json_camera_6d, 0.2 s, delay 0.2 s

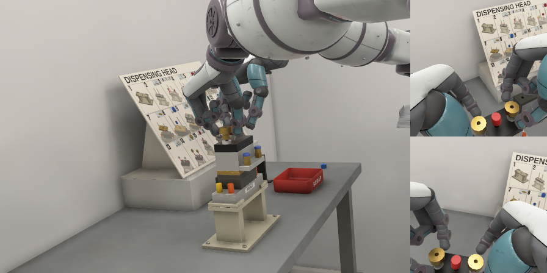R 71 -34 1067, -12 98 -16, -81 -1 59, 19, tips 22 31 153, 22 85 155, 9 54 88. L 39 -17 1000, 33 81 48, 81 2 -58, 16, tips 21 -32 153, 23 -85 154, 9 -53 84. Camera 404, -11 -98 -18
{"right": {"position": [0.071, -0.034, 1.067], "rotation": [-0.577, -0.199, -0.792, -0.808, -0.007, 0.590], "gripper": 0.019, "thumb": [0.022, 0.031, 0.153], "index": [0.022, 0.085, 0.155], "middle": [0.009, 0.054, 0.088]}, "left": {"position": [0.039, -0.017, 1.000], "rotation": [0.482, -0.583, 0.654, 0.813, 0.020, -0.581], "gripper": 0.016, "thumb": [0.021, -0.032, 0.153], "index": [0.023, -0.085, 0.154], "middle": [0.009, -0.053, 0.084]}}

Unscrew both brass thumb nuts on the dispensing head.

{"right": {"position": [0.072, -0.034, 1.064], "rotation": [-0.870, -0.222, -0.440, -0.424, -0.117, 0.898], "gripper": 0.008, "thumb": [0.022, 0.038, 0.153], "index": [0.023, 0.078, 0.155], "middle": [0.009, 0.054, 0.092]}, "left": {"position": [0.036, -0.017, 1.002], "rotation": [0.772, -0.562, 0.297, 0.432, 0.123, -0.893], "gripper": 0.010, "thumb": [0.021, -0.037, 0.153], "index": [0.023, -0.079, 0.155], "middle": [0.009, -0.054, 0.093]}}
